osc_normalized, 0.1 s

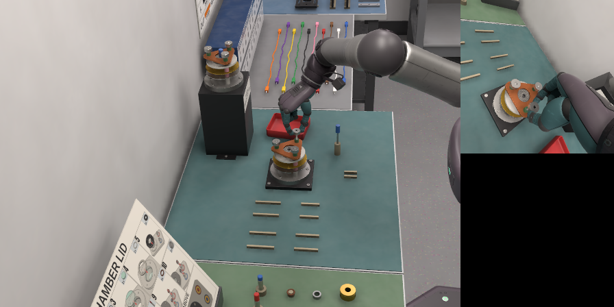R 558 -87 140, 0 0 -100, 83 56 0, 8, tips 16 29 124, 16 60 125, 7 45 62, -10 43 56, -22 42 50. Base. Camera 308 1378 1180, 23 -77 -60, -97 -23 -8

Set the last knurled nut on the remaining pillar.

[-0.003, 0.005, -0.010, 0.000, 0.000, 0.000, 1.00, 0.000, 0.000, 0.000, 0.000, 0.000, 0.000, 0.000, 0.000, 0.000, 0.000, 0.000, 0.000, 0.000, 0.000, 0.000, 0.000, 0.000, 0.000]
